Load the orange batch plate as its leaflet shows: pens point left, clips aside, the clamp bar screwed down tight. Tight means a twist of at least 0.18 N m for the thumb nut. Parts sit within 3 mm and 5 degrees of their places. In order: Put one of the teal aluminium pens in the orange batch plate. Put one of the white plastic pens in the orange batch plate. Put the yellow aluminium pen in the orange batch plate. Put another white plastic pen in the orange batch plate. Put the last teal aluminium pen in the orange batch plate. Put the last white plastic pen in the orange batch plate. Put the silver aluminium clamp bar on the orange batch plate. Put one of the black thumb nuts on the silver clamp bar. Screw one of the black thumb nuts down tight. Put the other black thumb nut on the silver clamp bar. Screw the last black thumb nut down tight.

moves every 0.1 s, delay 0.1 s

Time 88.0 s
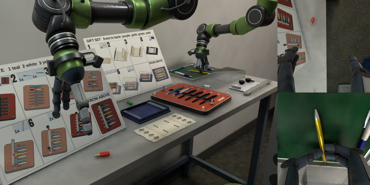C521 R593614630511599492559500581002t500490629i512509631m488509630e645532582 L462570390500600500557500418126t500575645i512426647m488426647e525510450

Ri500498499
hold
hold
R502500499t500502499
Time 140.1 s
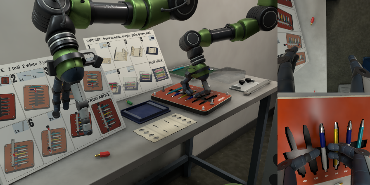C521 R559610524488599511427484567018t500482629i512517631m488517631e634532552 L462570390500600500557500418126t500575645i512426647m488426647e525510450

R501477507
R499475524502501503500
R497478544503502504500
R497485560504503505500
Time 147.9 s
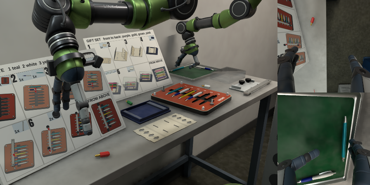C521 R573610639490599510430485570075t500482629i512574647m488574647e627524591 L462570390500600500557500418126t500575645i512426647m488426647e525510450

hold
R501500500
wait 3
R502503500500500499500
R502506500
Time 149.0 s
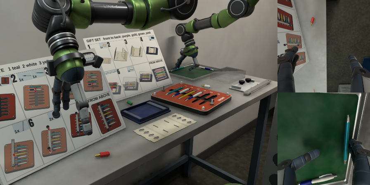C521 R572613639491599510430486570075t500482629i512574647m488574647e625522593 L462570390500600500557500418126t500575645i512426647m488426647e525510450

R507501494
R509500491499501500500
R512499488499501499500
R515499485
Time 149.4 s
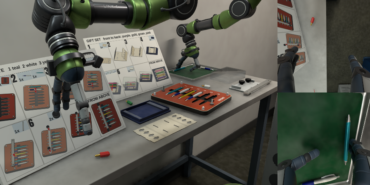C521 R574613638491599510430487570075t500482629i512574647m488574647e627523591 L462570390500600500557500418126t500575645i512426647m488426647e525510450

R516498484499500499500
R518499482498500499500
R518499482498500498500
R519498482
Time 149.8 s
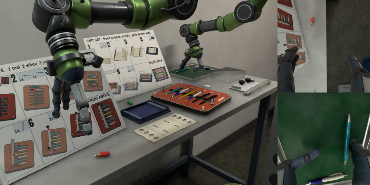C521 R579613633492599509430488571075t500482629i512574647m488574647e632527586 L462570390500600500557500418126t500575645i512426647m488426647e525510450

R518498483
R517498485499500499500
R514499488
R511499491499500499500
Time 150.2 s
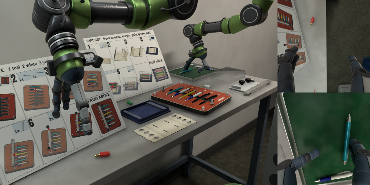C521 R584613627494600507430490571075t500482629i512574647m488574647e637530581 L462570390500600500557500418126t500575645i512426647m488426647e525510450

R507500494
hold
hold
hold
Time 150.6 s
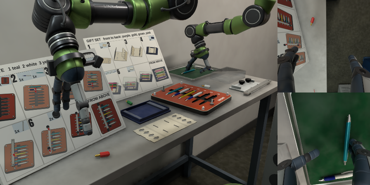C521 R586613625494600507430491571075t500482629i512574647m488574647e639531579 L462570390500600500557500418126t500575645i512426647m488426647e525510450

hold
R496495505502500502500i500496500m500496500
R490491510503500504500i500488500m500488500
R481487515504500504500
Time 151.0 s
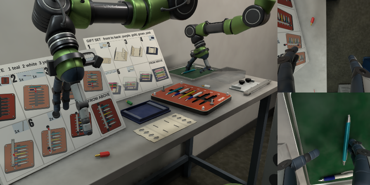C521 R585612626494600508430490571072t500482629i512571647m488571647e639531579 L462570390500600500557500418126t500575645i512426647m488426647e525510450

R476487517i500490499m500490499
R474491516501500501500i500490499m500490499
R476496514499501500500i500489500m500489500
R479499512498502499500i500488500m500488500
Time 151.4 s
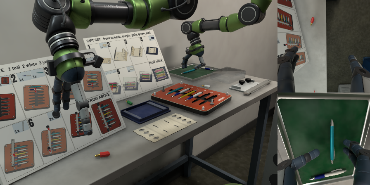C521 R578609631491599510431486571058t500482629i512557647m488557646e635529583 L462570390500600500557500418126t500575645i512426647m488426647e525510450

R482499510i500488498m500488498
R488499507499502499500i500488494m500488494
Ri500487488m500487488
R498499501i500487486m500487486
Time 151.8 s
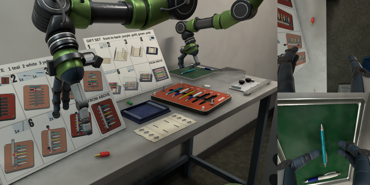C521 R572609634493599509432489572042t500482629i512541643m488541643e628525588 L462570390500600500557500418126t500575645i512426647m488426647e525510450

Ri500489490m500489490
Ri500490495m500490495
Ri500490498m500490498
Ri500494499m500494499
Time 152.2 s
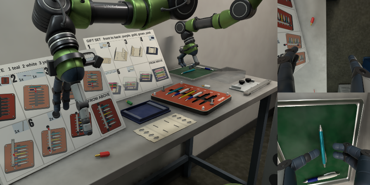C521 R572609634493599509432489573028t500482629i512527631m488527631e627524589 L462570390500600500557500418126t500575645i512426647m488426647e525510450

Rt500504498i500498499m500498499
Rt500500501i500499500m500499500
Rt500499500i500495500m500495500
Rt500498501m500496500
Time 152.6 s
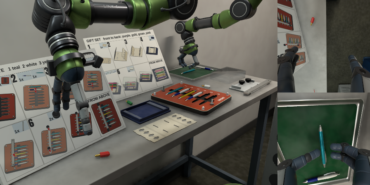C521 R572609634493599509432489573022t500483629i512523630m488523630e627524589 L462570390500600500557500418126t500575645i512426647m488426647e525510450

R502500500i500495500m500495500
R501505500499500499500t500503498i500499499m500499499
R502510500498500499500t500507496i500497498m500496498
R502513500497500498500t500499500i500499500m500499500
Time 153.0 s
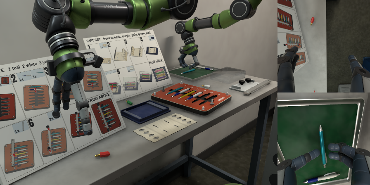C521 R572610634493599508432489573018t500483628i512518630m488518630e627524589 L462570390500600500557500418126t500575645i512426647m488426647e525510450

R502513500497500498500t500497502m500499501
R502512500
R502510501i500500501
R502509500
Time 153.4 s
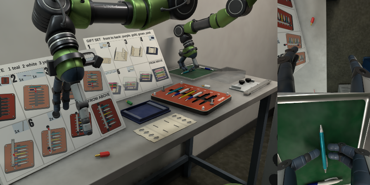C521 R572614634495600505432493573018t500482629i512517630m488517630e623521593 L462570390500600500557500418126t500575645i512426647m488426647e525510450

R502507501
hold
hold
hold
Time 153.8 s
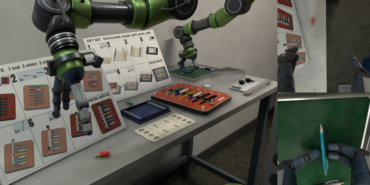C521 R572615634495600505432493573017t500483628i512517631m488517630e621519594 L462570389500600500557500418126t500575645i512426647m488426647e525510450

hold
Rt500503502i500495500m500495500
hold
Rt500503501i500495500m500495500
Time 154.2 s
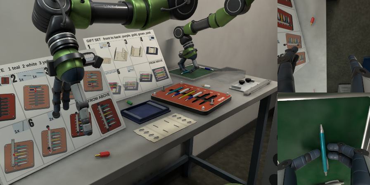C521 R572616634496600505432493573013t500485628i512515631m488515630e621519595 L462570389500600500557500418126t500575645i512426647m488426647e525510450

Rt500503501i500495500m500495500
R501502500t500503501i500495500m500495500
Rt500499500i500499499m500500499
Rt500501499i500498498m500499498
hold
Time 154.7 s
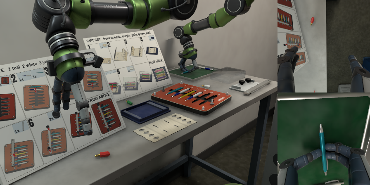C521 R572616634495600505432493573007t500487629i512511631m488511631e621519595 L462570390500600500557500418126t500575645i512426647m488426647e525510450

Rt500502500m500498499
hold
hold
R501498498498500503500
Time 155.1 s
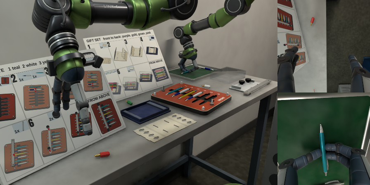C521 R572616634495600505432493573007t500488627i512511630m488511630e621519595 L462570390500600500557500418126t500575645i512426647m488426647e525510450

R500495496495500505500
R495493488493500508500
R490492481492500508500
R483494472494500507500m500498500
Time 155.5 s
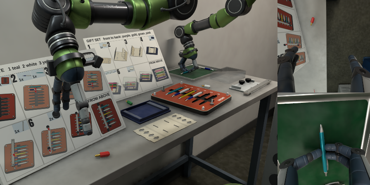C521 R571615633492600501432493573006t500488628i512510630m488511630e623521594 L462570390500600500557500418126t500575645i512426647m488426647e525510450

R479496468t500501500i500498500
R477498466t500501500
R478499469t500501502i500498501m500498501
R482500475500500500500t500503502i500496501m500496501
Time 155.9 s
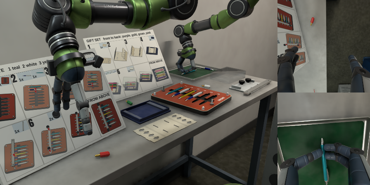C521 R565614624486599497433493574002t500489628i512509630m488509630e624522590 L462570389500600500557500418126t500575645i512426647m488426647e525510450

R488501482500500499500i500496501
R493501490t500505500m500496500
Rt500502499i500498499m500498499
Rt500504497i500497498m500497498
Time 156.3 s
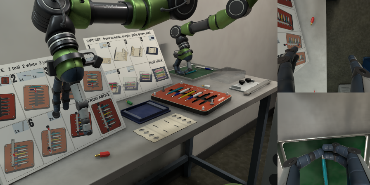C521 R560614618487599497433493574000t500493630i512505631m488505631e621522588 L462570390500600500557500418126t500575645i512426647m488426647e525510450

Rt500503498
Rm500497499
hold
Ri500498500m500499500
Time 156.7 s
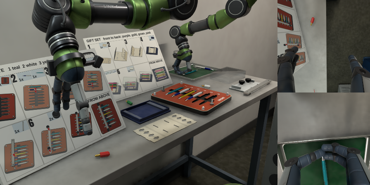C521 R560614617487599497433494574000t500495628i512504630m488504630e620522588 L462570390500600500557500418126t500575645i512426647m488426647e525510450

R502496500t500492506i500507505m500507505
R502493500t500475514i500528515m500528515
R502488500t500461515i500542515m500541515
R503485500501502500500t500462511i500534510
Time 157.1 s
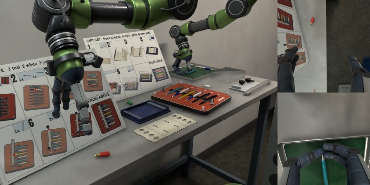C521 R560613617487599497433494574008t500487635i512511636m488511636e621522588 L462570390500600500557500418126t500575645i512426647m488426647e525510450

R507485501503508500500t500469505i500524503m500524503
R511485504506515500500t500480501m500512501
R515484506507520500500t500494500
R518484507508523500500t500501500i500503500
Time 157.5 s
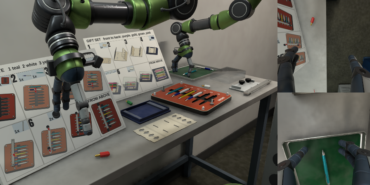C521 R561609618487599500437492577084t500447646i512548647m488548647e625525585 L462570390500600500557500418126t500575645i512426647m488426647e525510450

R520486508506525498500t500504500
R521490509504526497500
R521493512503526497500
R521496515502526497500
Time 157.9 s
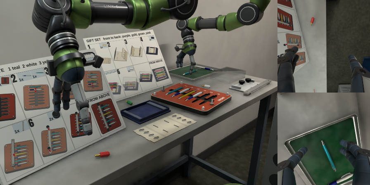C521 R566604620490599510459486590085t500448646i512550647m488550647e633529581 L462570390500600500557500418126t500575645i512426647m488426647e525510450

R520496517502526498500
R520496519501526498500
R520497519501526498500
R520498519500527498500
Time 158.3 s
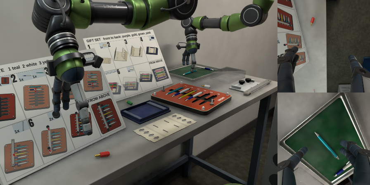C521 R572603626496599514485485598085t500448645i512550647m488550647e638531580 L462570390500600500557500418126t500575645i512426647m488426647e525510450

R520499518500527499500
R520500516500527499500
R520501515500526500500
R519503515500526500500
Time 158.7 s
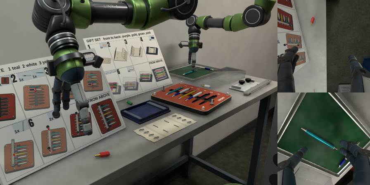C521 R578603631502599514514485598085t500448645i512550647m488550647e641531581 L462570390500600500557500418126t500575645i512426647m488426647e525510450

R519504515500526500500
R517504514500525500500
R513502510501518501500
R508501506501511501500
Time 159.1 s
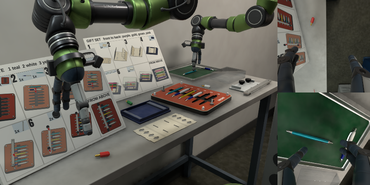C521 R584604636507599513540486590085t500448645i512550647m488550647e644532580 L462570390500600500557500418126t500575645i512426647m488426647e525510450

R504500502
hold
R502499500500500500500
hold
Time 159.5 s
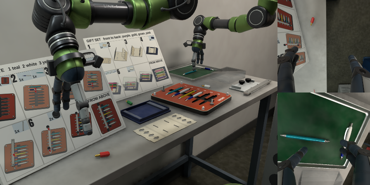C521 R586604637507599513549485586085t500448645i512550647m488550647e645533580 L462570390500600500557500418126t500575645i512426647m488426647e525510450

hold
R499506499500506500500
R498512497500511500500
R498515497500514500500
R500514498500514500500
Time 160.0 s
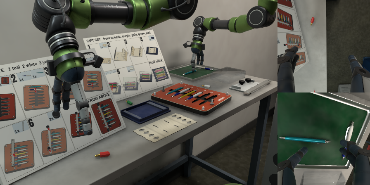C521 R585606637508599512554485583085t500448645i512550647m488550647e645532580 L462570390500600500557500418126t500575645i512426647m488426647e525510450

R499509500
R498505502
R496501504
R495501505
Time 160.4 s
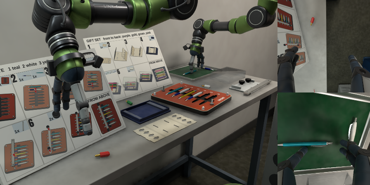C521 R585609637510599511562485577085t500448645i512550647m488550647e645532580 L462570390500600500557500418126t500575645i512426647m488426647e525510450

R495500506
R495500506
R496499505
R497499504
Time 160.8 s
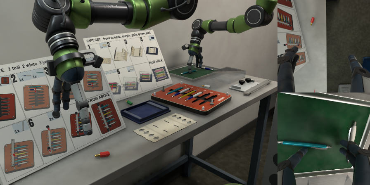C521 R583610639510599511562485577085t500448645i512550647m488550647e643532581 L462570390500600500557500418126t500575645i512426647m488426647e525510450

hold
hold
hold
hold
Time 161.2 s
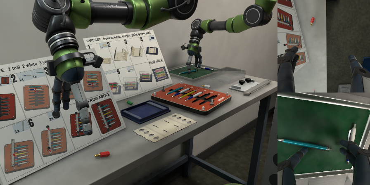C521 R582609639510599511562485577085t500448645i512550647m488550647e642531583 L462570390500600500557500418126t500575645i512426647m488426647e525510450

hold
R501496498500504500500
R500493497500506500500
R499491499500506500500
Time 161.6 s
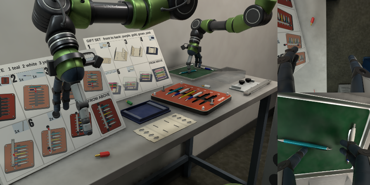C521 R582609639510599511563485576085t500448645i512550647m488550647e642531583 L462570390500600500557500418126t500575645i512426647m488426647e525510450

R498490502
R498494504
R499498504
R500502503
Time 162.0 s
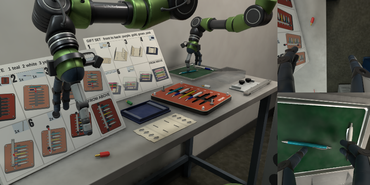C521 R581607640510599511566485573085t500448645i512550647m488550647e643531582 L462570390500600500557500418126t500575645i512426647m488426647e525510450

R501503502
R500502503
R499501505
R497500507
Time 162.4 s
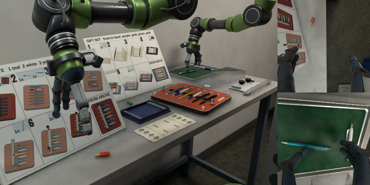C521 R581607640510599511566485573085t500448645i512550647m488550647e642531583 L462570390500600500557500418126t500575645i512426647m488426647e525510450

R497500509500501500500
R497501508
R497501508
R497501508
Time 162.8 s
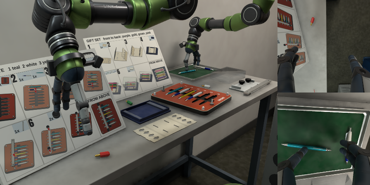C521 R579607643510599510567486573085t500448645i512550647m488550647e640530585 L462570390500600500557500418126t500575645i512426647m488426647e525510450

R496501507
R497500506
R498498504
R499493502
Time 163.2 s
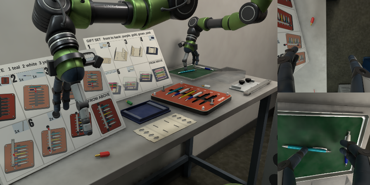C521 R578607645510599510567486573084t500449645i512550647m488550647e638529588 L462570390500600500557500418126t500575645i512426647m488426647e525510450

R500489501
hold
R502493500
R502497500
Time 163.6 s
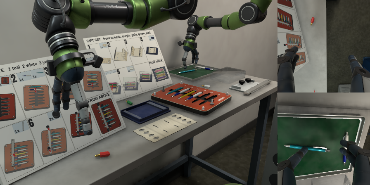C521 R577605645510599510567485573085t500449645i512550647m488550647e638529588 L462570390500600500557500418126t500575645i512426647m488426647e525510450

hold
hold
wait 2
R498500496500503500500
R494500491500506500500
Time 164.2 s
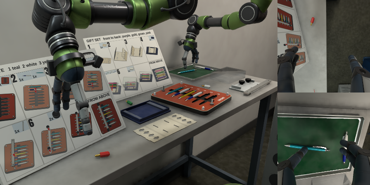C521 R577604645510599510567485573085t500449645i512550647m488550647e638529588 L462570390500600500557500418126t500575645i512426647m488426647e525510450

R488501484500511500500
R484501479500515501500
R481503475500517501500
R481503474500518501500
